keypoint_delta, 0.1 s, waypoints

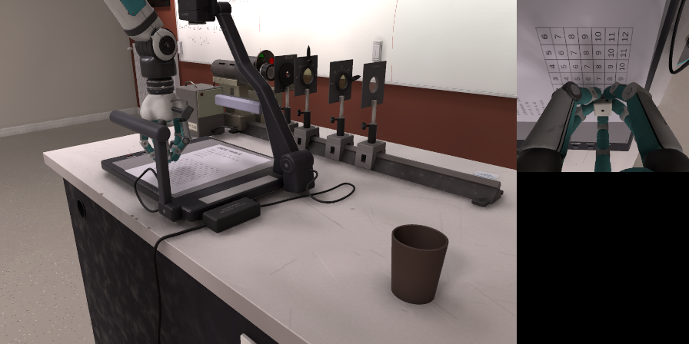R -221 301 939, 0 100 0, -99 0 16, 22, tips 0 -17 146, 16 -7 146, 11 15 146, -12 17 147, -18 -6 146. Camera 379, -1 35 94, 100 2 0

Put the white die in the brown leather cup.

R553481460486501501515501496t500513493i482510488m485483487r514480486l520507487
